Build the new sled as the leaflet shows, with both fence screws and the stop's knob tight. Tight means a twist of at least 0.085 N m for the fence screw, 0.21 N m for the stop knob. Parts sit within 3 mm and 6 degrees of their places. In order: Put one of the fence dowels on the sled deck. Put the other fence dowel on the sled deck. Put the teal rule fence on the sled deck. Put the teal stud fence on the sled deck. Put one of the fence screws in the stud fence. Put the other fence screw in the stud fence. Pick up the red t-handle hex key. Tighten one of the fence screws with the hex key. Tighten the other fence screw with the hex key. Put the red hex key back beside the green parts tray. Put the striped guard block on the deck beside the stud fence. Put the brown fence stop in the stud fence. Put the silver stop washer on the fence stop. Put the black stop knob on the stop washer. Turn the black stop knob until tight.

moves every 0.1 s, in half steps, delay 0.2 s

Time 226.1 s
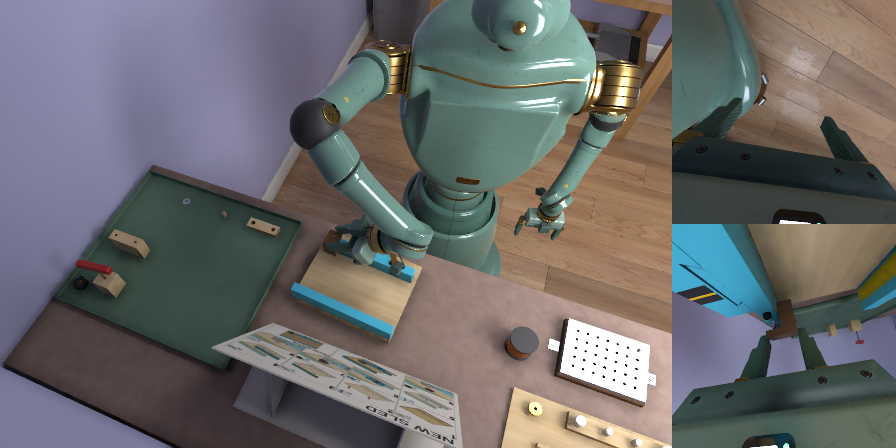C558 R490746389428560535456500410039e485665401 L657869461500600500599500483110e674747485

R500512500
R500512500
R500508500
R500506500
hold
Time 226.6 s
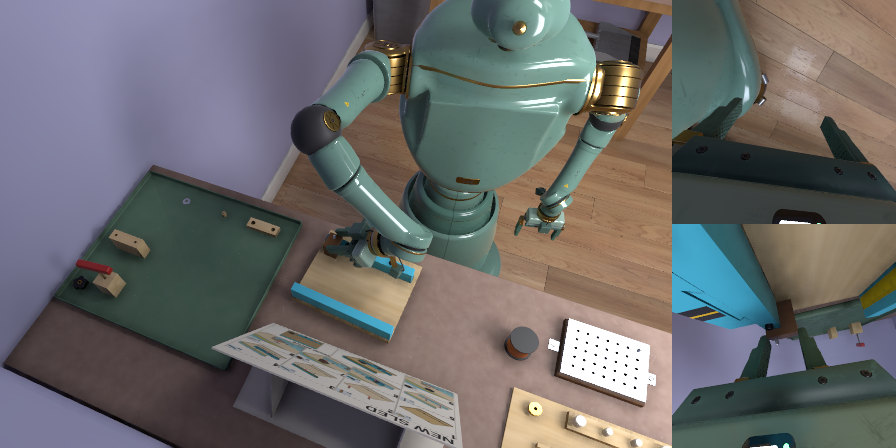C558 R490749389428559535456500410039e485667400 L657869461500600500599500483110e674747485

hold
R499502503
R499500503500500500515
R499500503500502500513
hold
R501500502
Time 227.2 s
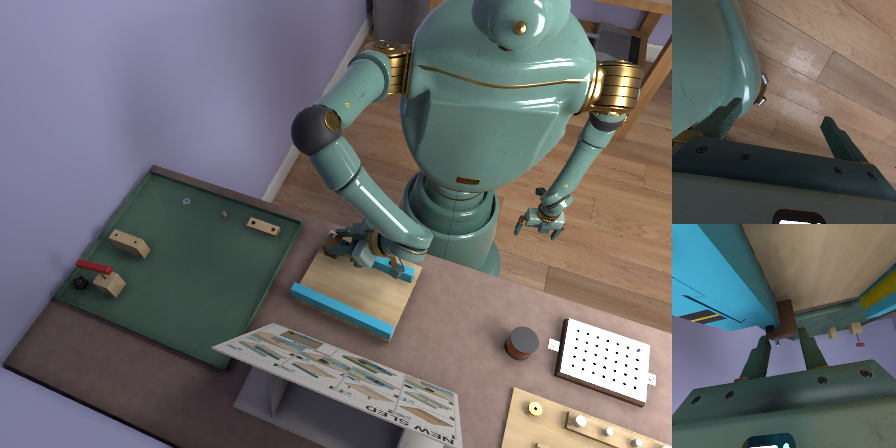C558 R490749389428559535456500410054e485667400 L657869461500600500599500483110e674747485

R503498501
R509492495
R519484489
R529478486
R528472489499498498500
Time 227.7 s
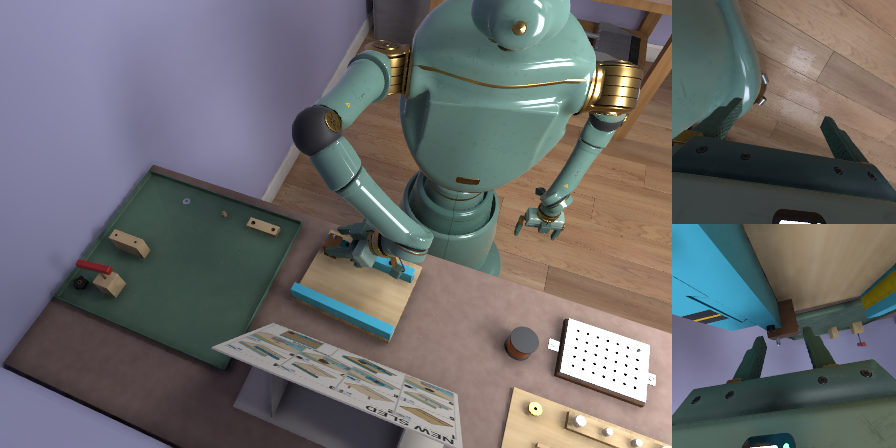C558 R491749389428559536455500411052e486667399 L657869462500600500599500483110e674747485

R495468503497494495500
R452470517495492487484
R419484531494488481500e378494578
R400500538492484477500e354524605
R396508539491482475500e347554633
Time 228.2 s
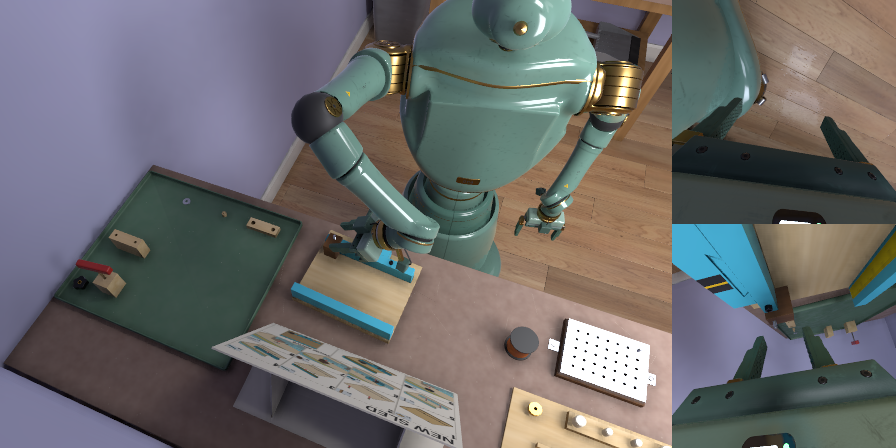C558 R491741389430564532459500409037e483661404 L657869461500600500599500483110e674747485

R393508538490482474500e366576655
R392510541493482474500
R393510542496482475500
R391508543496482475500
R387504543496482475500
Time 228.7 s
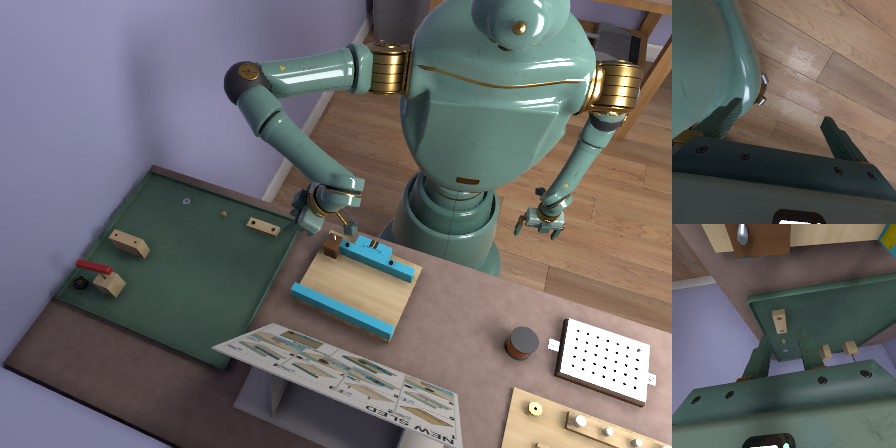C558 R462743400444582515475500403036e446676443 L657869462500600500599500483110e674747485

R387506543497482474500
R390508544497482474500
R390510544497482474500e519552576
R391512546499482473500e517546552
R395518546501482472500e511532524
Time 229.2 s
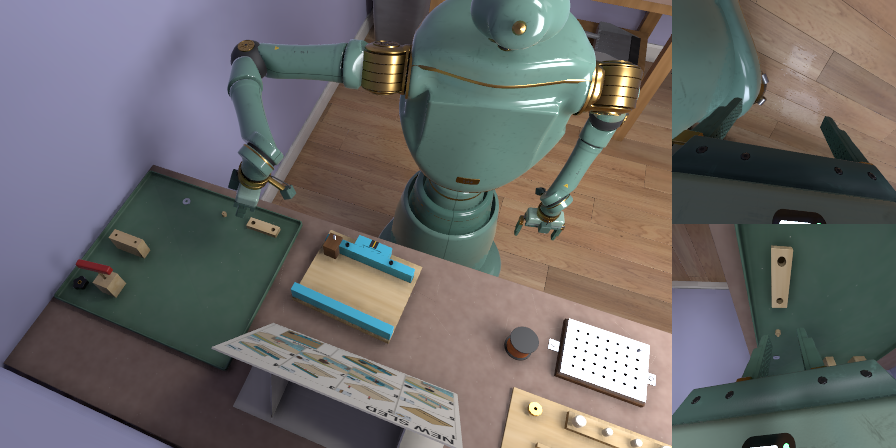C558 R429745414468595503493500400036e445697486 L657869462500600500599500483110e674747485

R399520548502482474500
R405522547501482477500
R415524540502484478500
R439526526501490486500
R464524513501494493500
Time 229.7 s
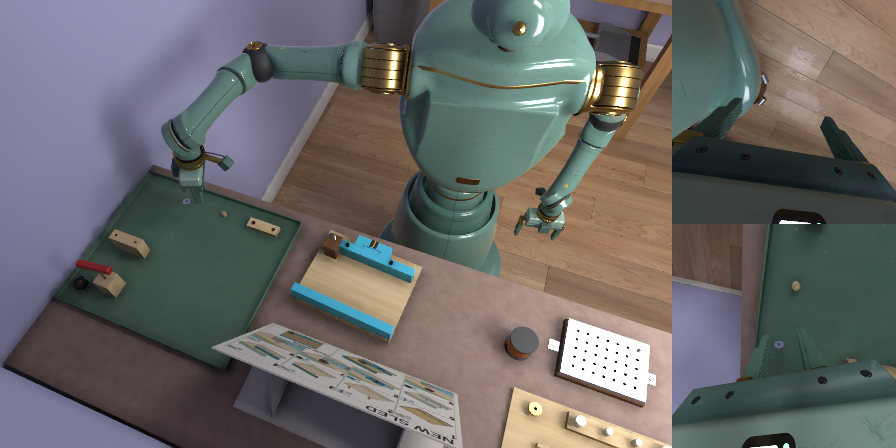C558 R404750426492600500509500400036e446701488 L657869461500600500599500483110e674747485

R484514504
hold
R497498499
hold
R499502498
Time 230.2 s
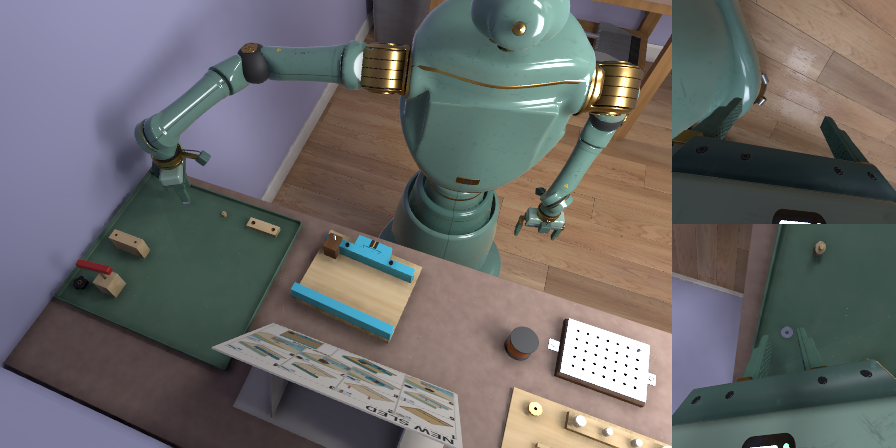C558 R395755431500600500515500401036e444698484 L657869462500600500599500483110e674747485

R493520495500502500500
R485536493
R488540495e494480481
R496532497e496484489
R502518499
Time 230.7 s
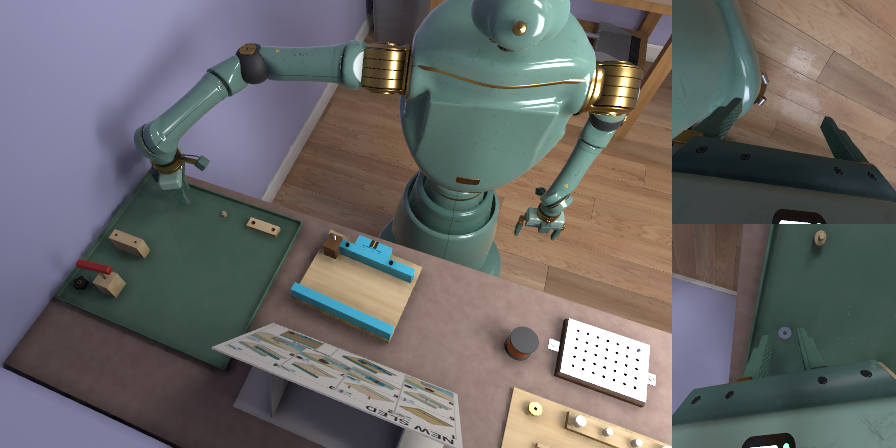C558 R393760430500600500514500401036e443696481 L657869462500600500599500483110e674747485

hold
R500504500500500500464
hold
R500500500500500500504
hold
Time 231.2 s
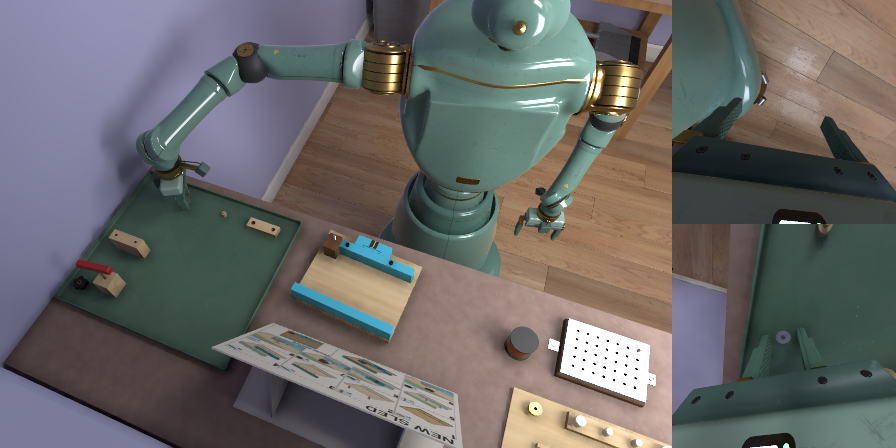C558 R393763429500600500514500401018e443694479 L657869462500600500599500483110e674747485

hold
hold
R500500500
hold
hold
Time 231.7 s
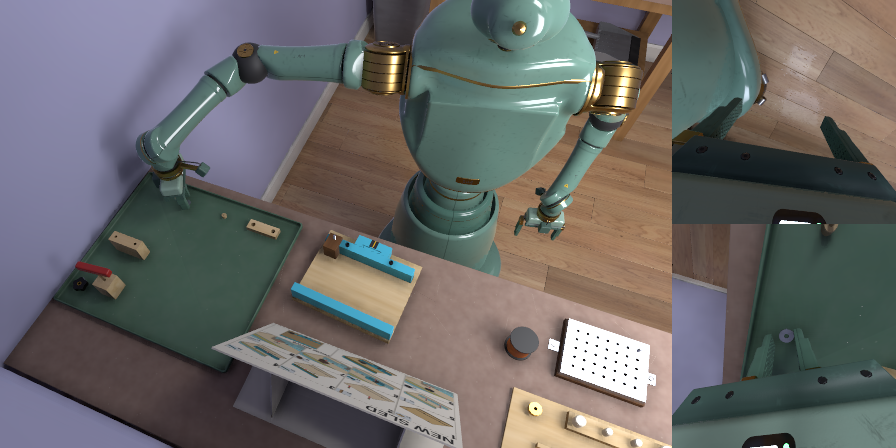C558 R393764429500600500514500401028e443694479 L657869462500600500599500483110e674747485

hold
R500500500500500500508
hold
hold
hold
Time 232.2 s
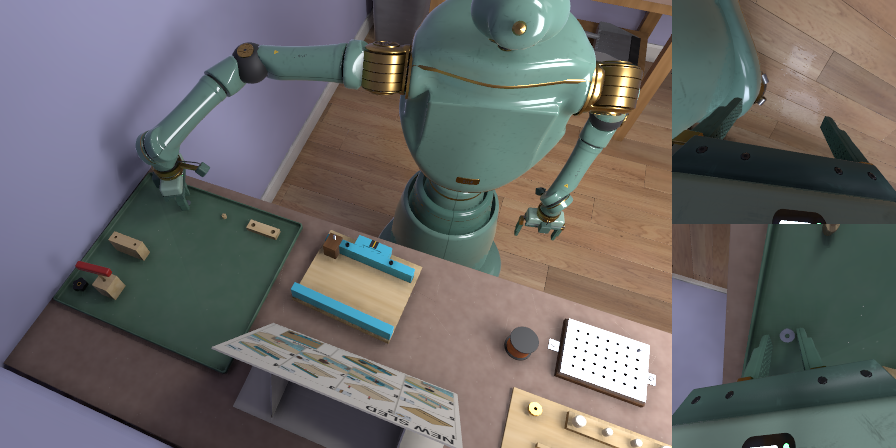C558 R393764429500600500514500401036e443694479 L657869462500600500599500483110e674747485

R500496500
R500484500
R500472500
R502466504
R503468505
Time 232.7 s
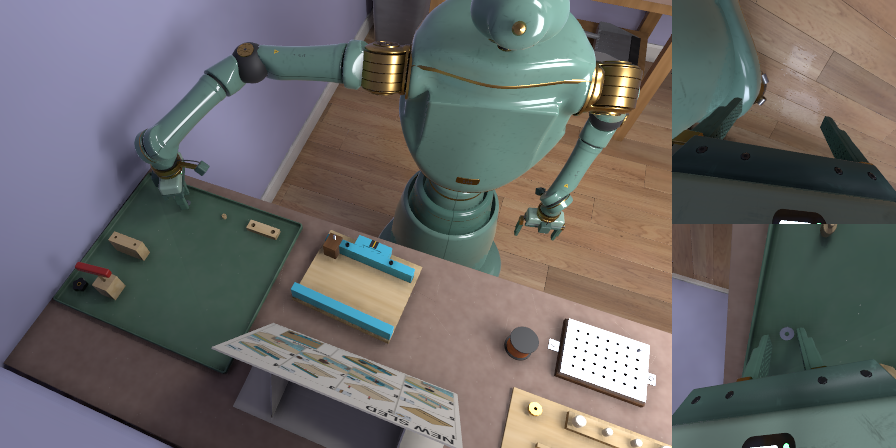C558 R393761429500600500514500401036e443694480 L657869461500600500599500483110e674747485

R502480504
hold
hold
hold
R503516494500502500500
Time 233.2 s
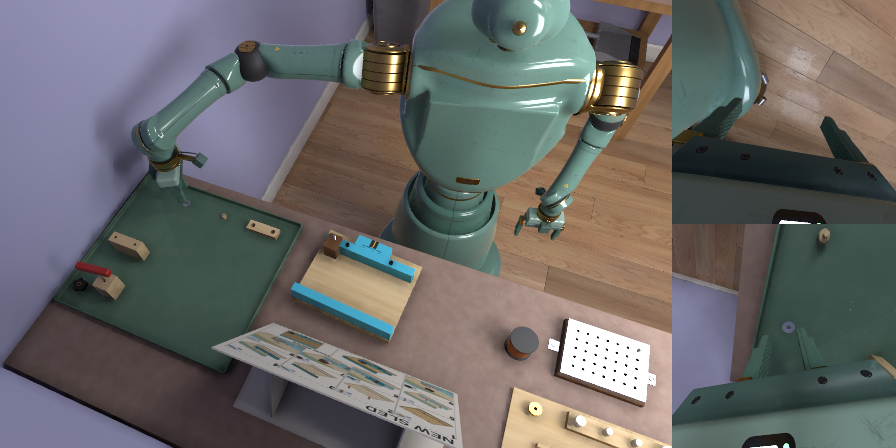C558 R393756430500600500514500401036e443695482 L657869462500600500599500483110e674747485

R507532487
R504534491
R501528497
R500516500
hold
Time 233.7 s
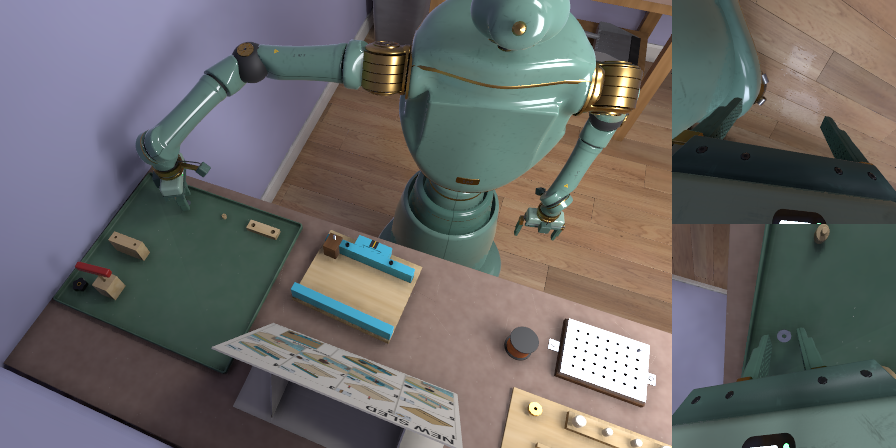C558 R394762428500600500513500401036e443694480 L657869461500600500599500483110e674747485

hold
R501500502499500498464
hold
hold
hold
hold
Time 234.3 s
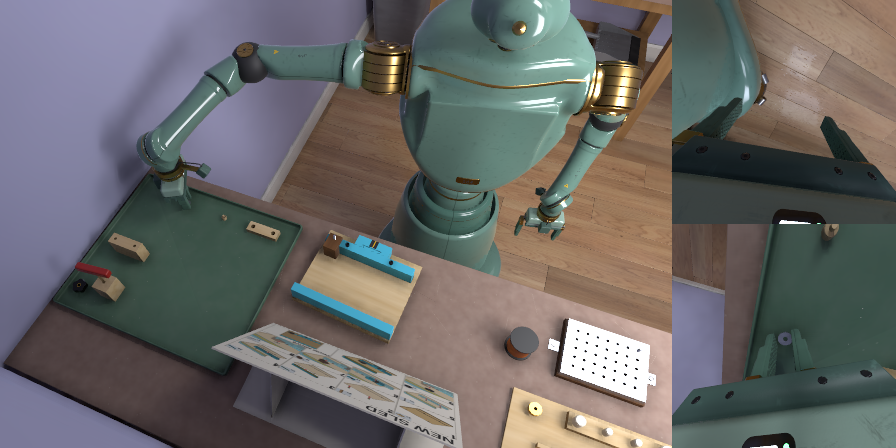C558 R394764428501600500513499401018e443694479 L657869462500600500599500483110e674747485

hold
R499488498
R503474496500502500500
R524456489500508500500
R549444482500516500500
R576446472500524500500
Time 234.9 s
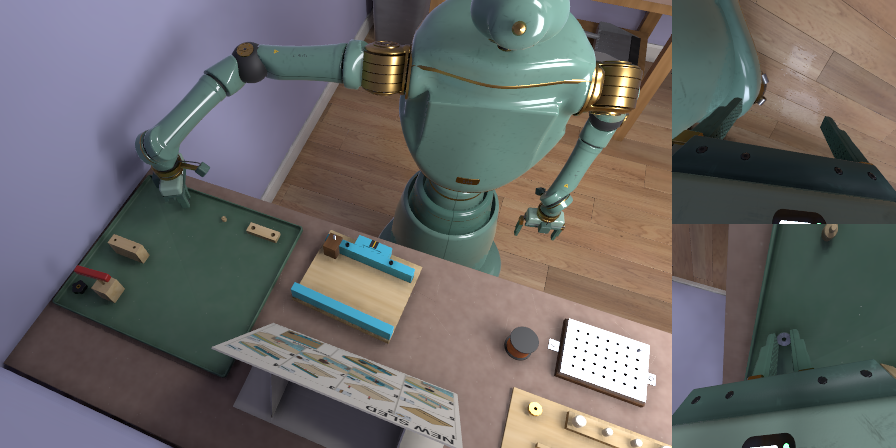C558 R395760427501600500511500401018e443694481 L657869461500600500599500483110e674747485

R596456463502532499500
R610466460502536499500
R618472461501538497500
R619476463501538497500
R617480464501538497500
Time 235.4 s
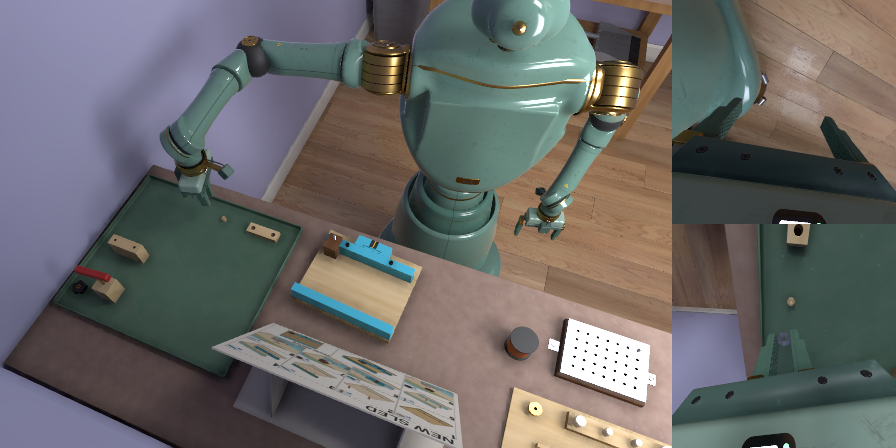C558 R416748419499600500487499401018e444695486 L657869462500600500599500483110e674747485

R614486458501538497500
R615492456498538496500
R616494457499538498500
R617494464501538497500
R623496462501538497500
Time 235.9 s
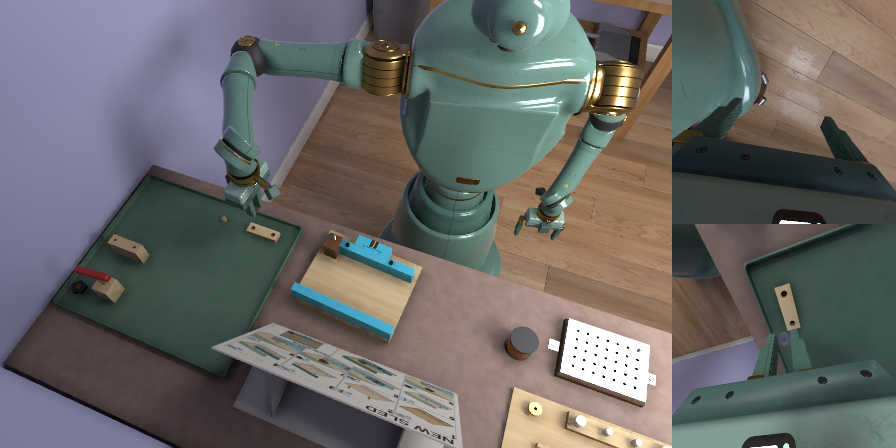C558 R447743407499600499453499412018e443691480 L657869462500600500599500483110e674747485

R627498461499536498500e500474411
R620500462499536498500e508468402
R607500467499534498500
R581504477501526497500
R552506483501516497500
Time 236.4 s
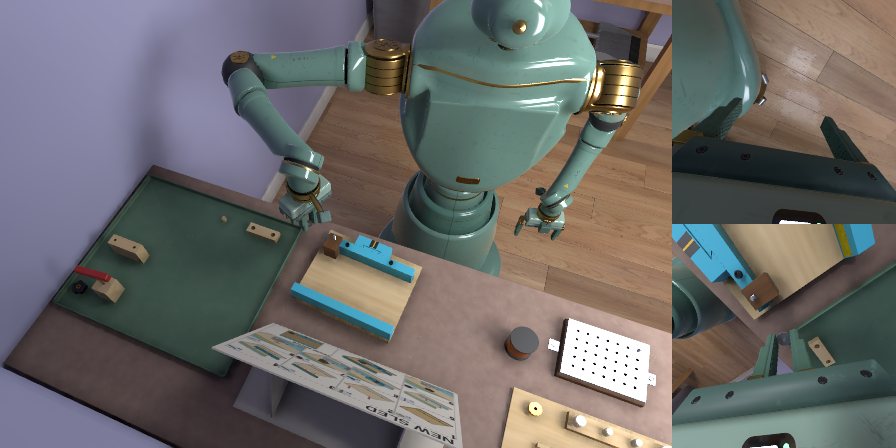C558 R479743396499600500425499434018e442685458 L657869461500600500599500483110e674747485

R526504493499508498500
R508502498
hold
hold
hold
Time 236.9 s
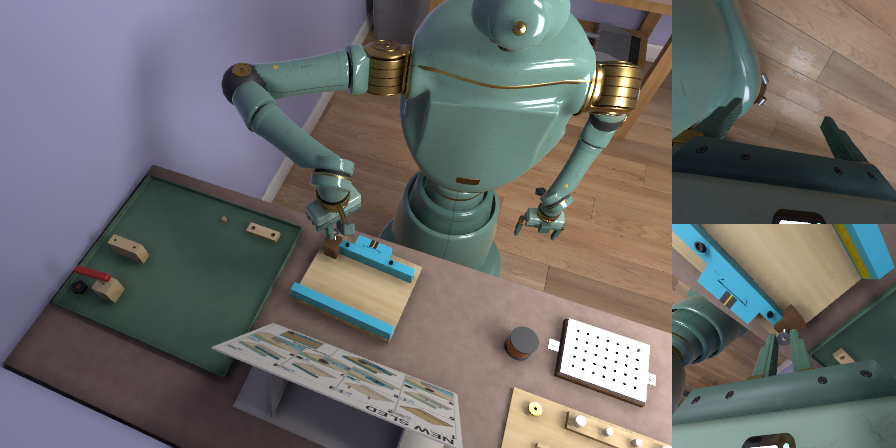C558 R491744392500600500417500445018e445682447 L657869462500600500599500483110e674747485

R500502500
R500506500
R499508498
R499506498
R500506500
R501506502
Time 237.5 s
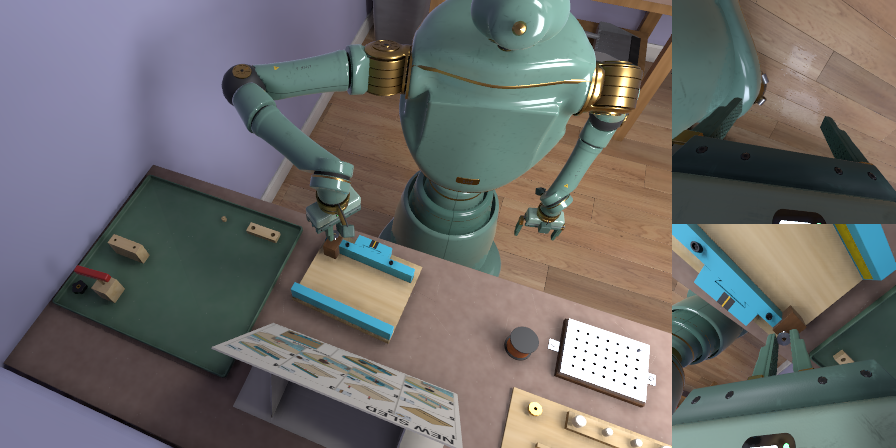C558 R491745391500600500417500445018e445682446 L657869461500600500599500483110e674747485

R501506502
R500504500
R500504500
R500504500
R500504500
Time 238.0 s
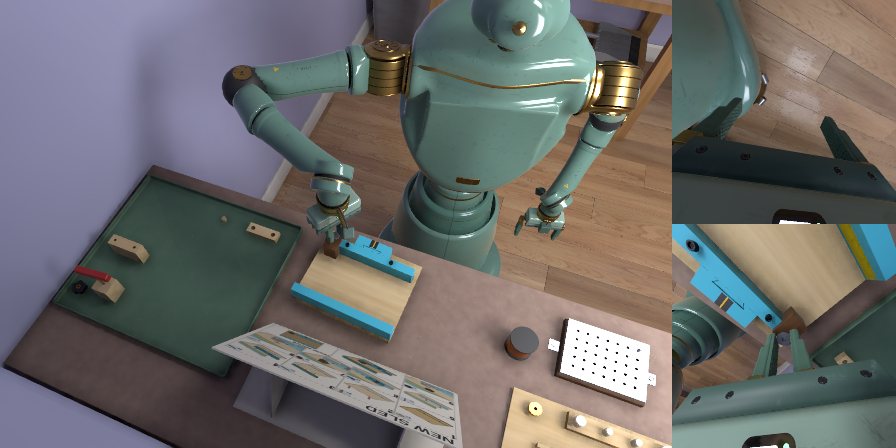C558 R491747391500600500417500445018e445683446 L657869462500600500599500483110e674747485

R500506500
R503506501
R503508501
R500508500
R500506500
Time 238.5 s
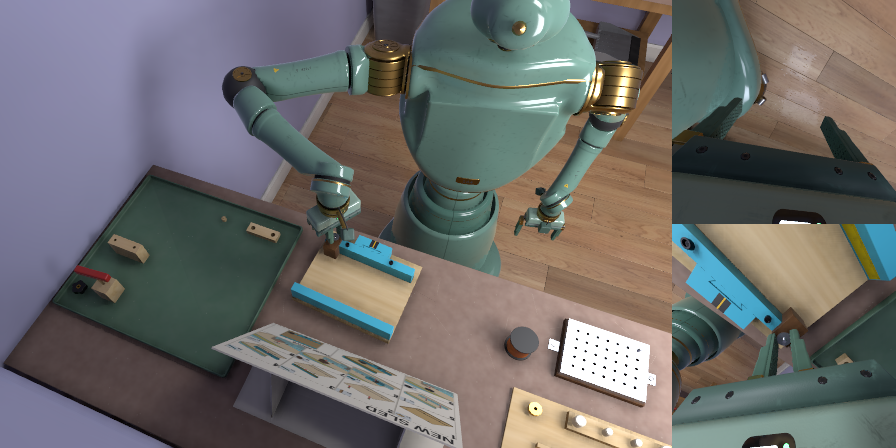C558 R491749391500600500417499445018e445684446 L657869462500600500599500483110e674747485

hold
hold
R500500500
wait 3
R500500500500500500514
hold
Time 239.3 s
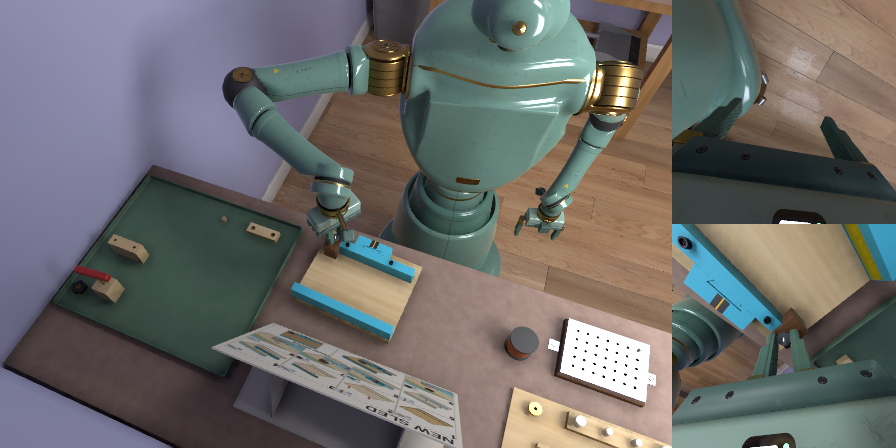C558 R491749391500600500417500445018e445684446 L657869462500600500599500483110e674747485

hold
hold
R500496500
R500488500
R491476496500508500500
R469462489500532500500
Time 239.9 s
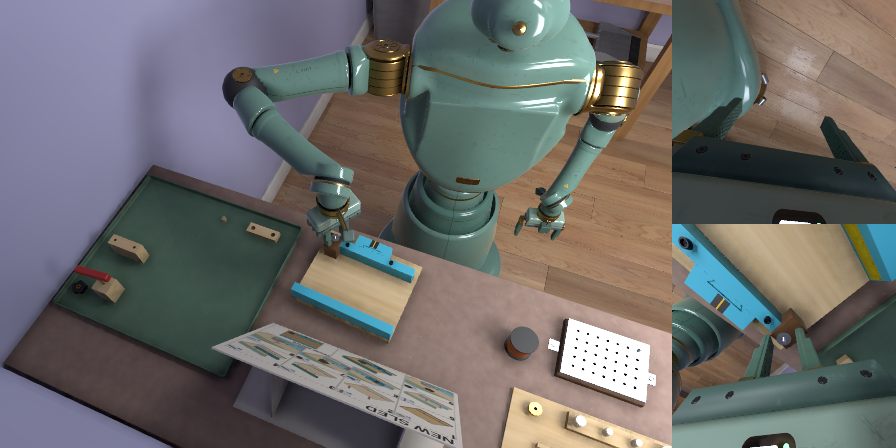C558 R491749391500600500417500445032e445684446 L657869462500600500599500483110e674747485

R448458480500556500514
R433466477500572500500
R426476477500578500500
R426482477500582500500
R426484477500582500500
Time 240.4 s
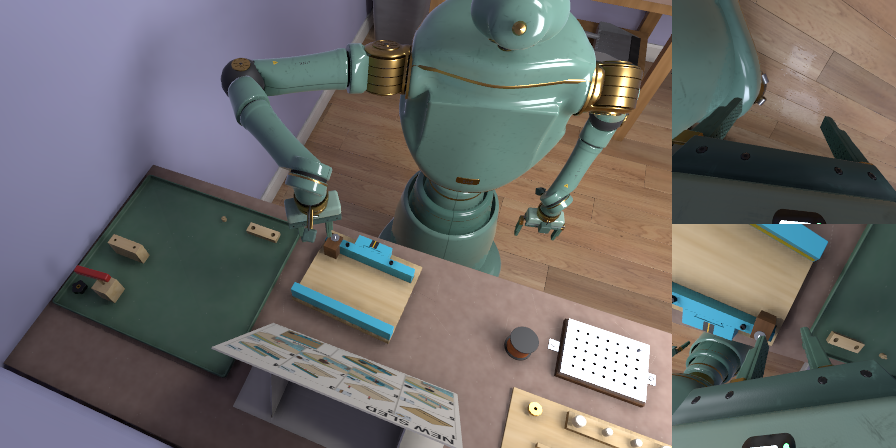C558 R478740387500600500401500487046e444682450 L657869462500600500599500483110e674747485

R424488478500582500500
R424490478501582502500
R423490476499582503500e500488496
R426492477499580503500
R425494479498580501500
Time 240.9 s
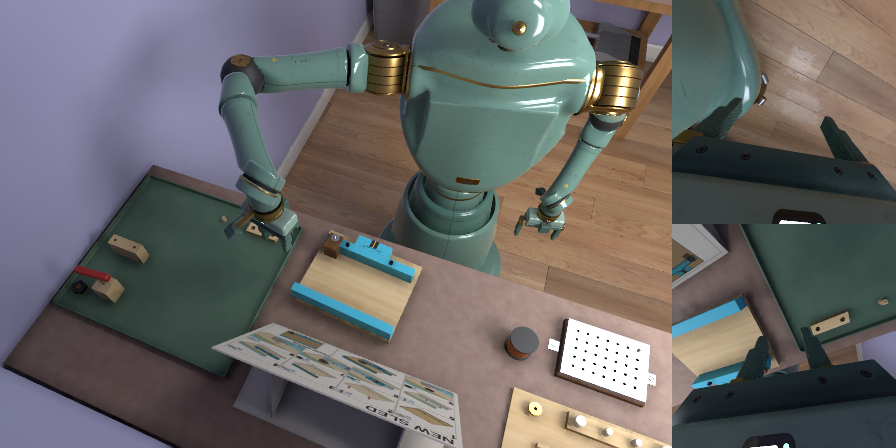C558 R457736381501600500421500562046e443681452 L657869462500600500599500483110e674747485

R425494479500582500500
R422490479501582502500
R424488478499580503500
R428490476499578503500
R436490478499568503500
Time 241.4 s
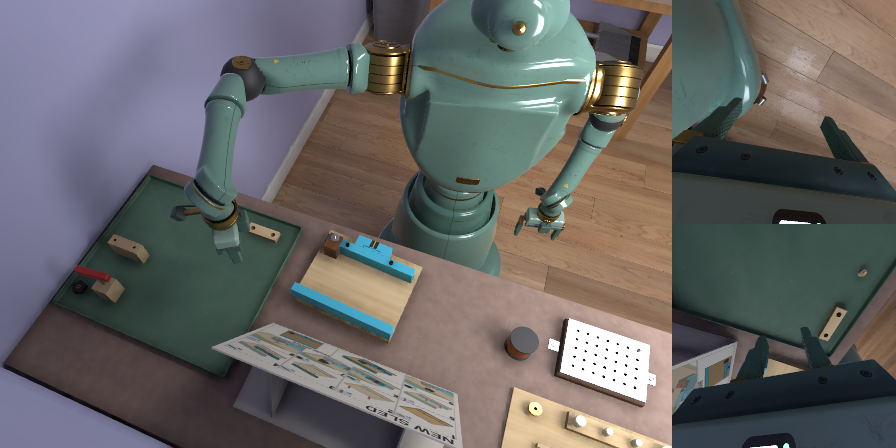C558 R434733375501600500496500600046e445678447 L657869461500600500599500483110e674747485

R453490485499548503500
R470490491499530503500
hold
R499498498500502500500
R500500500500500500500
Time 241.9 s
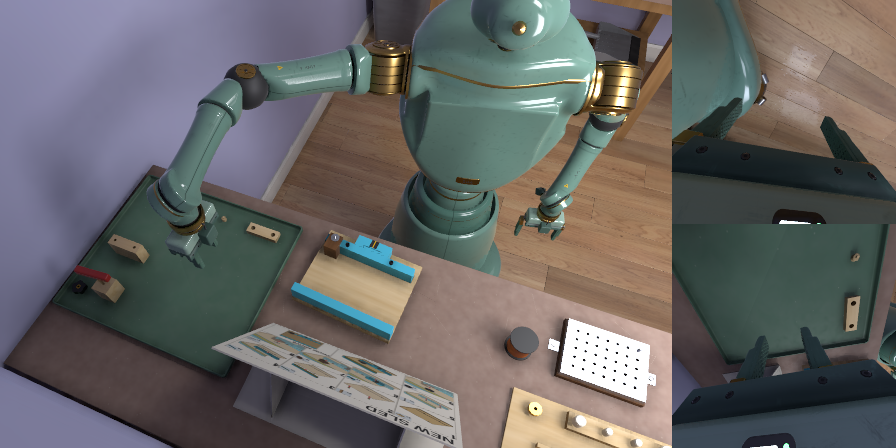C558 R422731372500600500537500593046e447676440 L657869461500600500599500483110e674747485

hold
R500500500 B500498500
B502492500
B505482500
B507472500
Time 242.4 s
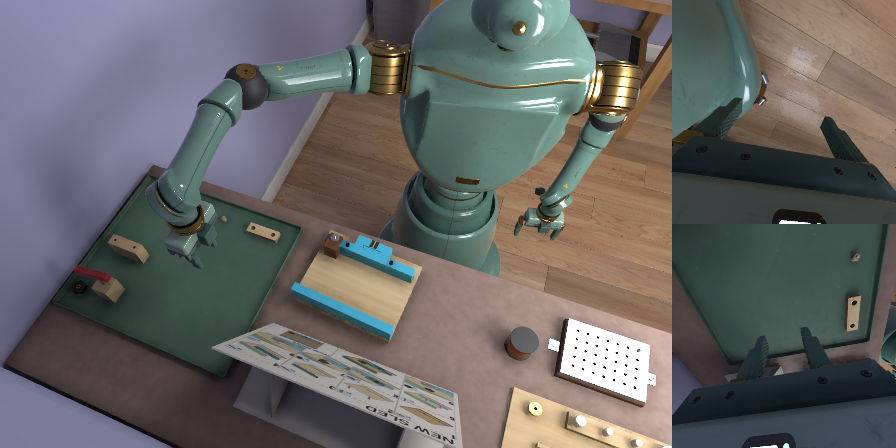C558 R422731372500600500537500593046e447676440 L656869462500600500599500483110e674747485

B509462500
B511454500
B513448500
B514444500
B515441500
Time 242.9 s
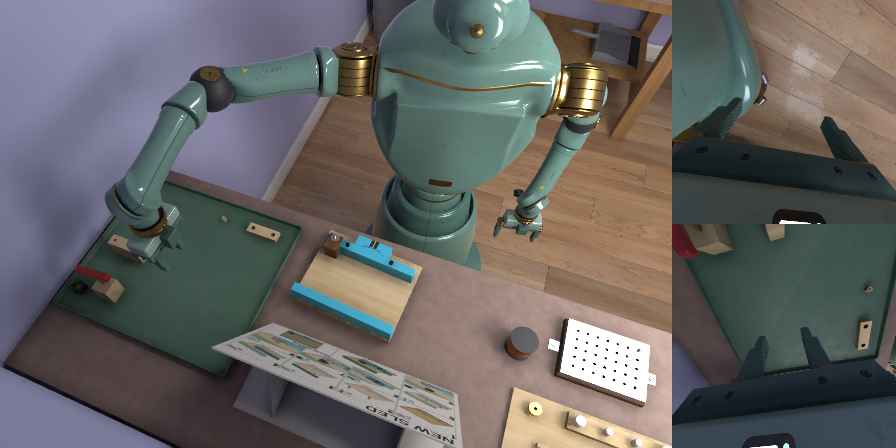C558 R401731370500600500537500593046e429676438 L636869460500600500599500483110e656747484

B515440500
B514443500
B513447500
B511452500
B510460500
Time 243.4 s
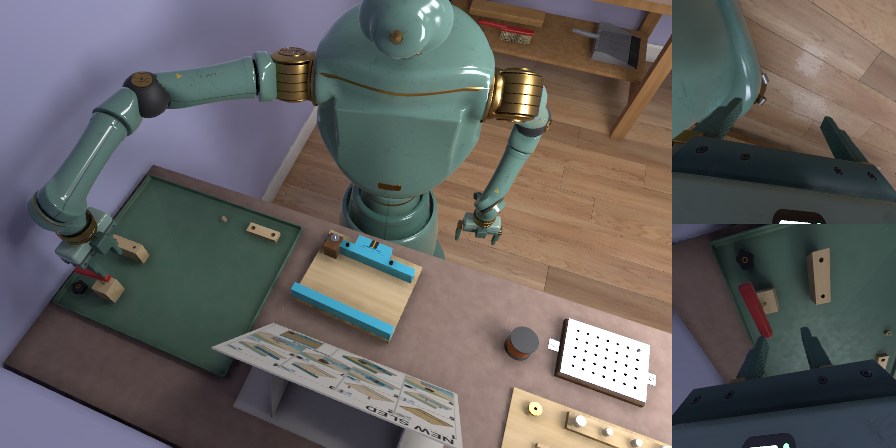C558 R365732368500600500537500593046e391676435 L600868457501600500599499483110e618747481

B508469500
B505479500
B502489500
hold
hold
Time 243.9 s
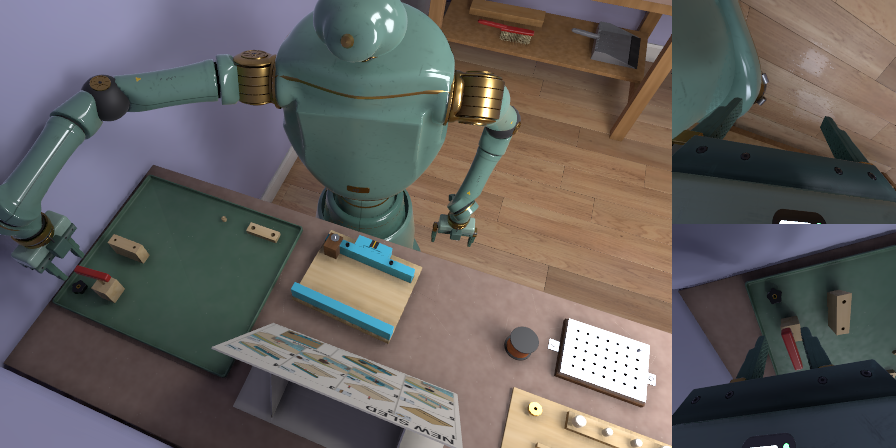C558 R350732366500600500537500593046e376676434 L585868456501600500599499483110e603747480

hold
hold
hold
hold
R495498503
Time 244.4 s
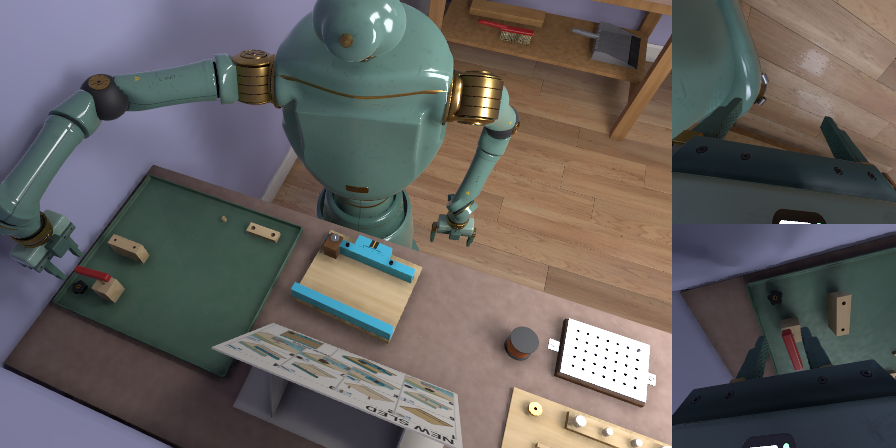C558 R350731367500600500537500593046e375676434 L585869456500600500599500483110e602747480

R490496503
hold
R498498501
hold
hold
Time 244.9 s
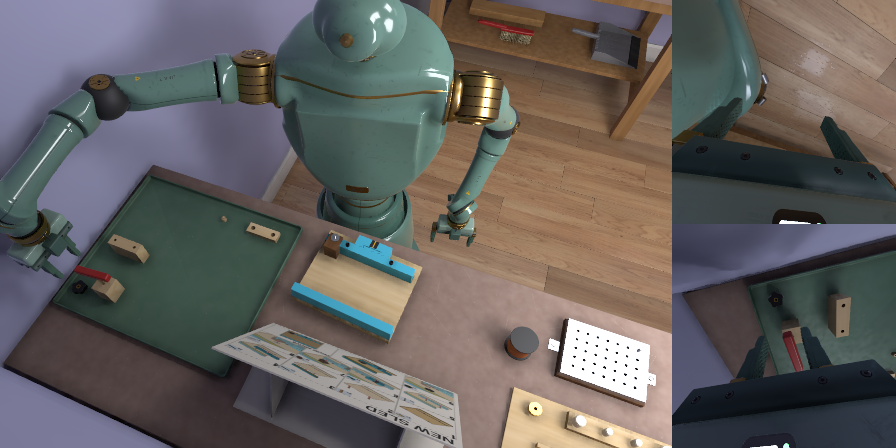C558 R349731367500600500537500593046e376676434 L585869456500600500599500483110e602747480

R485504501501500502500
R469512501501502506500
R467524502
R474534503502500504500
R486542503
R492550502
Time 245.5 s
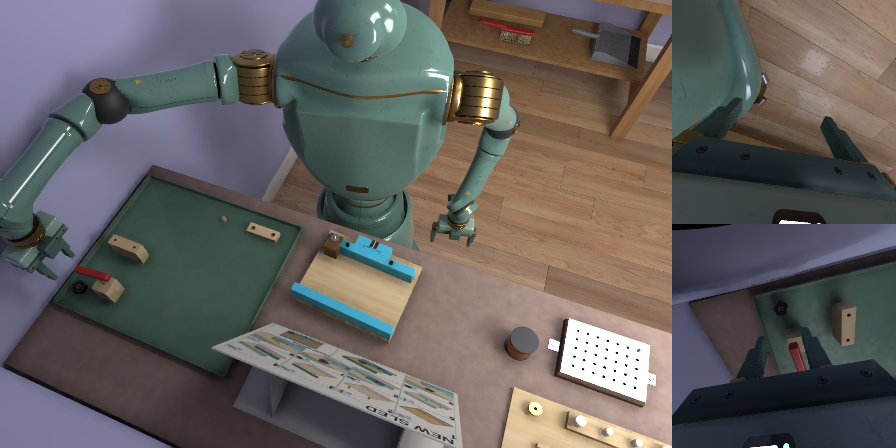C558 R344734367497600501537500593046e376678432 L585869456500600500599500483110e602747480

R495556503
R496560502
R496562500
R496560497
R498546496
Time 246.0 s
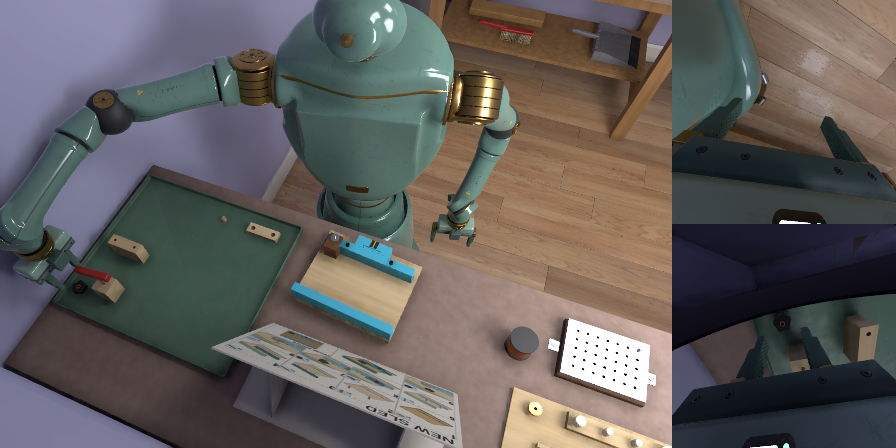C558 R341750368497600502537499593046e376686430 L585869456500600500599500483110e602747480

R499530498498500501500
R500522500
R501518502
R500510500
hold
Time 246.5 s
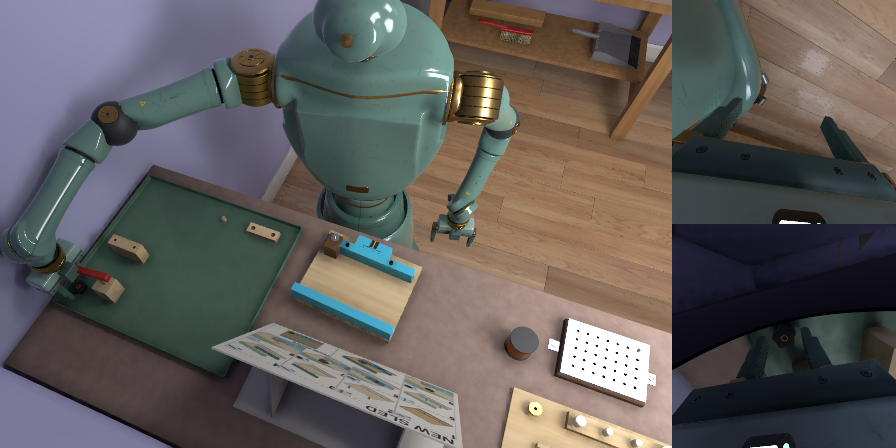C558 R340761368496600502537500593046e377690428 L585869456500600500599500483110e602747480

hold
R500500500500500500460
R500500500500500500460
R500498500500500500460
R501498502500500500490
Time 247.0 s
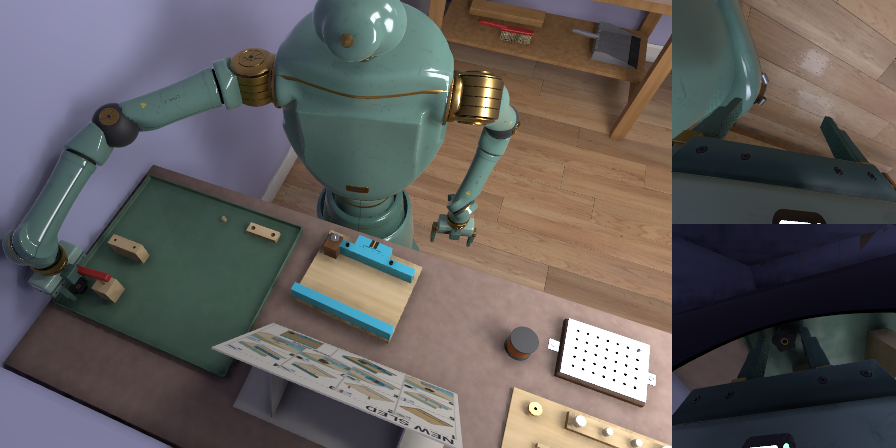C558 R340762367496600501537500593031e377690428 L585869456500600500599500483110e602747480

R501498502500500500490
R500498500500500500490
hold
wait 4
R501480502
R501456502
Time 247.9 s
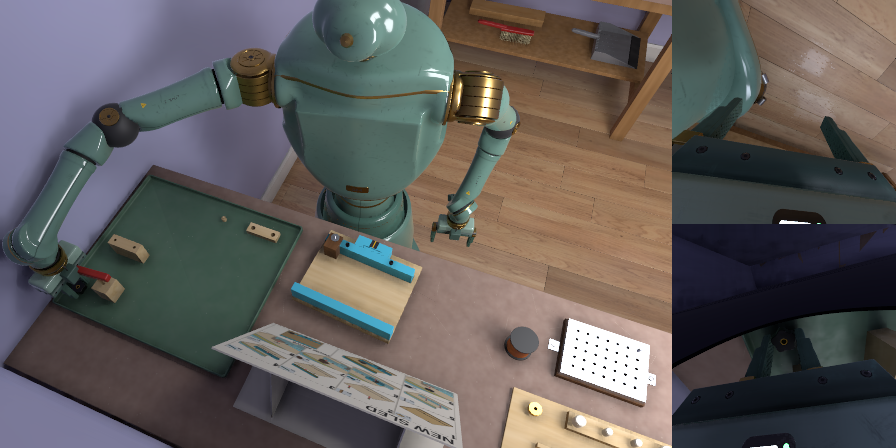C558 R340762367496600501537500593031e377690428 L585869456500600500599500483110e602747480

R499436503e497468511
R500426504e497464511
R501422502
R501424497
R503424496
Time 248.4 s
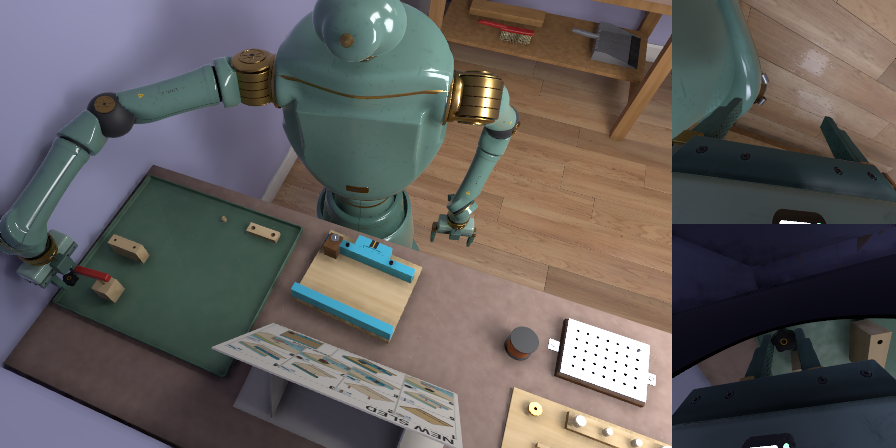C558 R340749368496600501537500593031e376684431 L585869456500600500599500483110e602747480

R510426492500496500500
R532446480500472500500
R556468469500446500500
R568482461500430500500
R572490461502424499500
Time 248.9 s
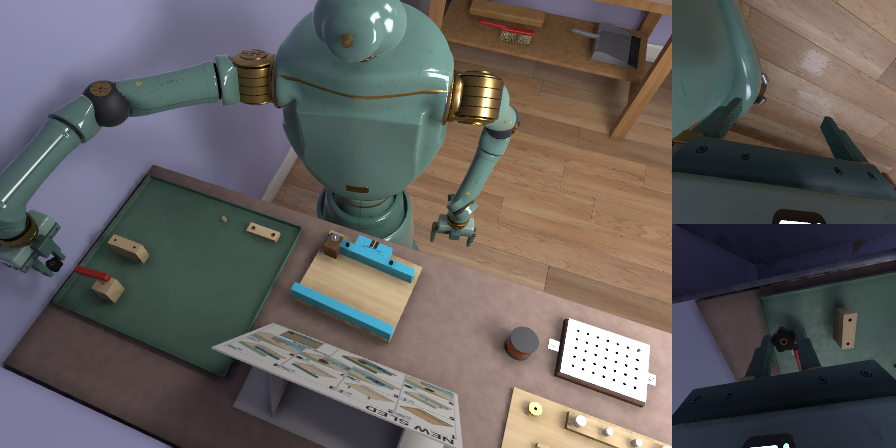C558 R344730365496600501528501596031e377677430 L585869456500600500599500483110e602747480

R574494464502422499500e510494485
R575494466500420500500e509492488
R573494471500420500500
R572496472499422498500
R573498476499422498500
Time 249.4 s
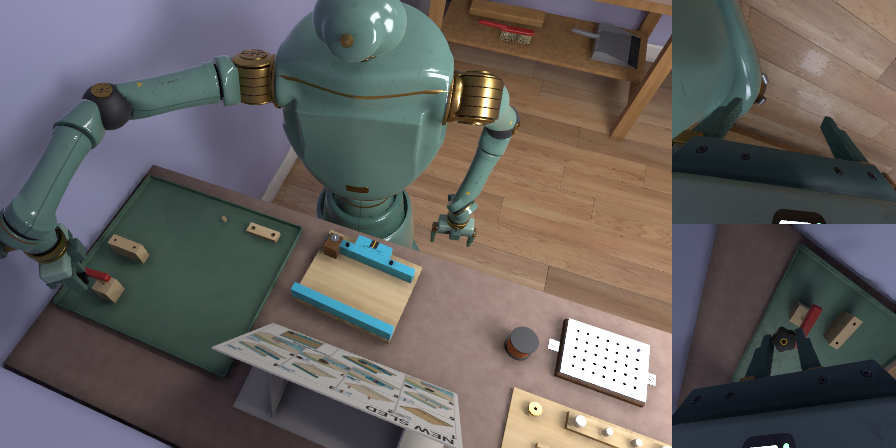C558 R363727354496600498457500590031e379675427 L585869456500600500599500483110e602747480

R577500478500420500500
R576500481500420500500
R573498483502420499500
R571496488502420499500
R570496491499420498500
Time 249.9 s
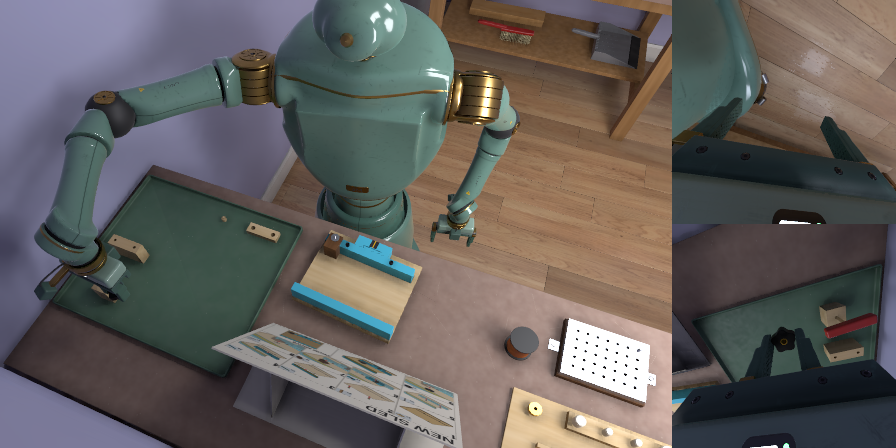C558 R386727347498600496404500528031e382677420 L585869456500600500599500483110e602747480

R570496494499418498500
R569498497500418500500
R570500498500420500500
R569500501500420500500e515500481
R569502506500420500500e515502481
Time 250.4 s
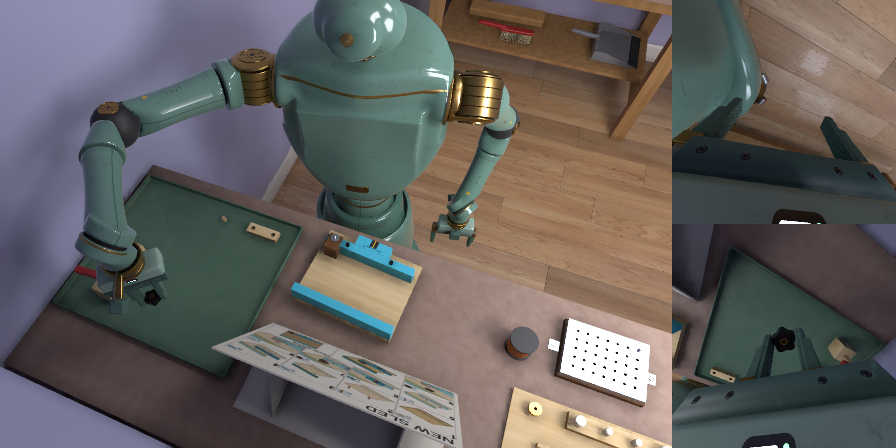C558 R404726344502600496409500458031e385679416 L585869456500600500599500483110e602747480

R571500509500420500500
R570502512502420499500
R567502514502420499500
R566504516500418500500
R564504517500418500500
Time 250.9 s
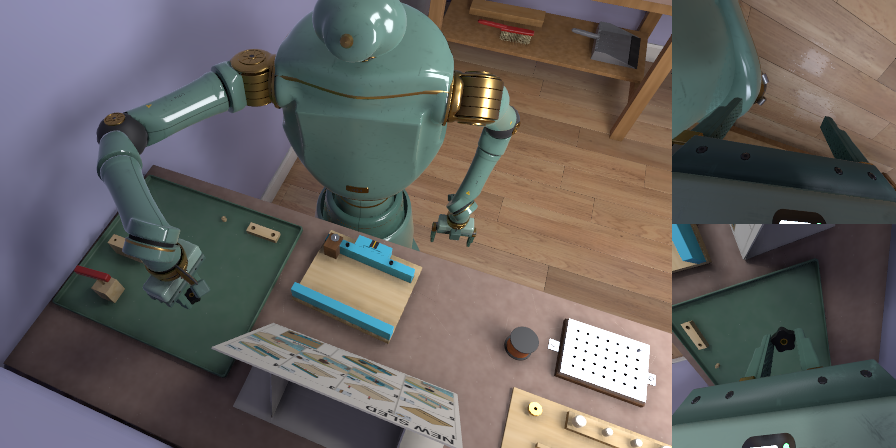C558 R425727346504600499472500404031e390682409 L585869456500600500599500483110e602747480

R564506522500420500500
R565506528499420498500
R563504532502420499500
R562504534502420499500
R563504536500420500500
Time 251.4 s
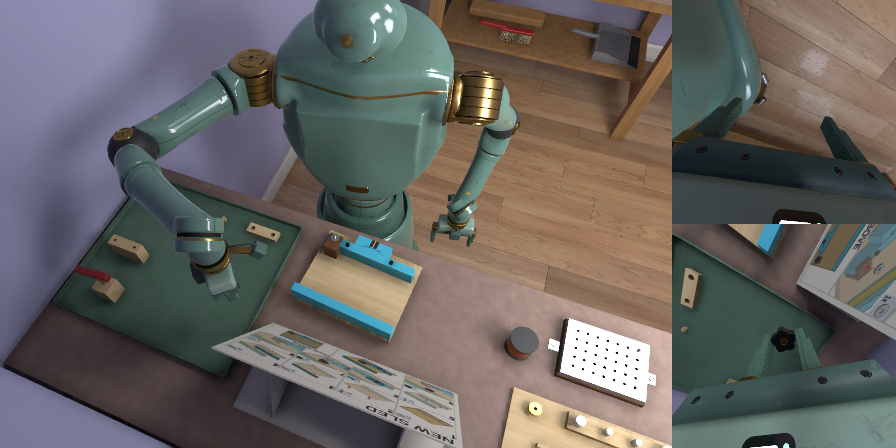C558 R441728351503600501542500409031e394685405 L585869456500600500599500483110e602747480

R564504538500420500500
R564506538500420500500
R561508540500420500500
R558508544502420499500e532528480
R558510548502422499500e534530479
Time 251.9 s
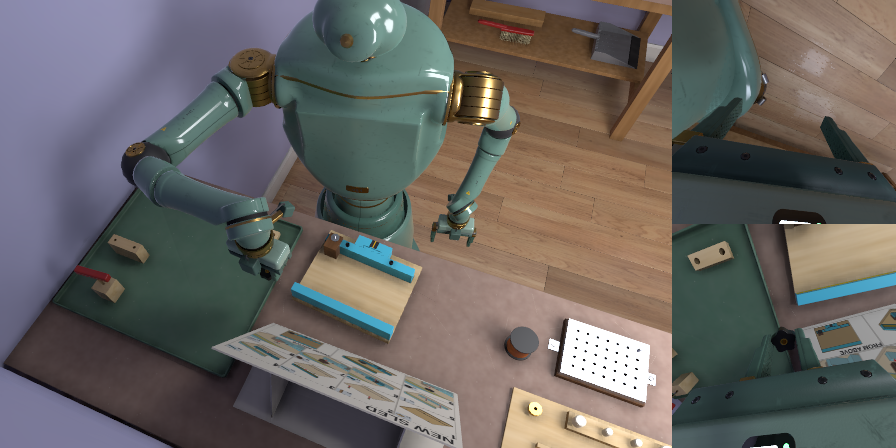C558 R459730361501600503594500465031e400690399 L585869456500600500599500483110e602747480

R560510552500422500500e539528479
R561512553500422500500e539516479
R559514554502422499500e540512481
R557518553502422499500e542520481
R554524553500426500500e543520483
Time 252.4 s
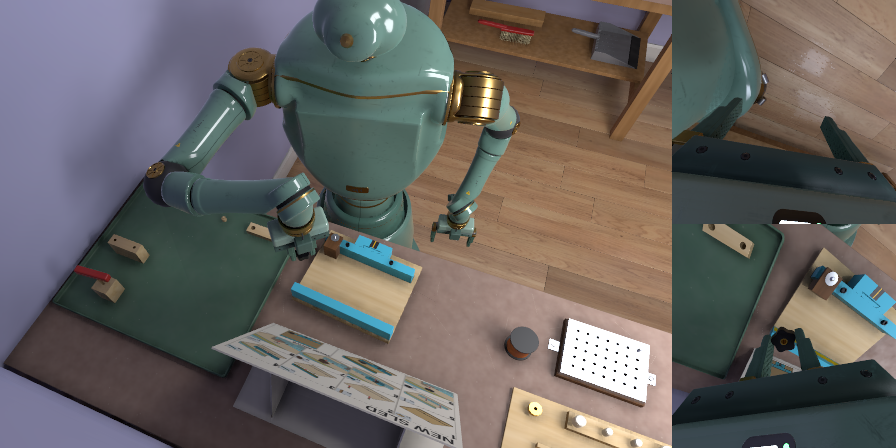C558 R476732374498600503592501540031e410696393 L585869456500600500599500483110e602747480

R548530551500434500500e543526488
R535530540502452499500e533534493
R521528525502472499500
R508518511499488498500
hold
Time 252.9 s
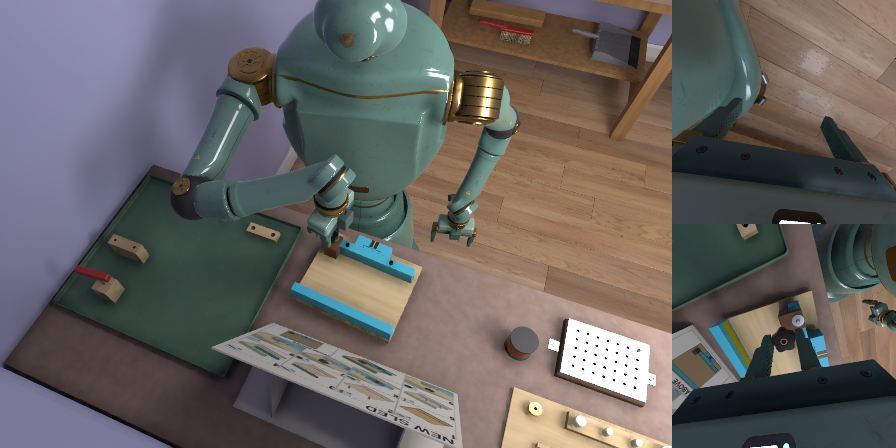C558 R490740387496600502547500588031e423704389 L585869456500600500599500483110e602747480

R499500503500500500500
hold
hold
hold
R500500509
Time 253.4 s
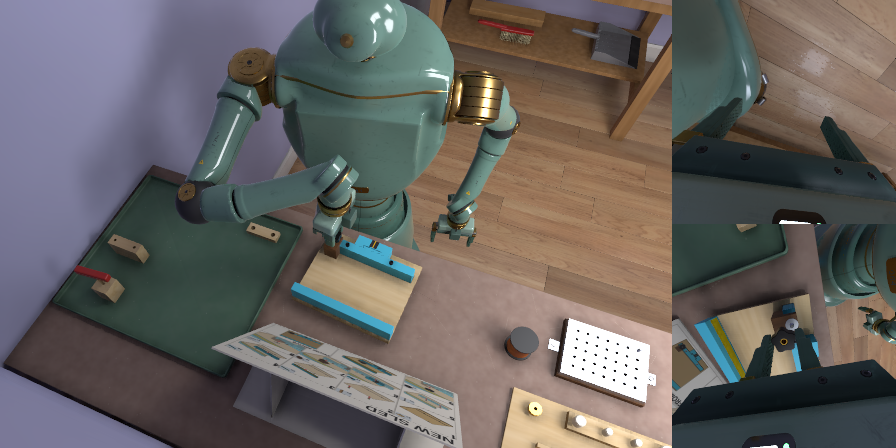C558 R491742388496600501544500590031e423706389 L585869456500600500599500483110e602747480

R501502518502500499500
R500506516
R499508510
R500506504
hold
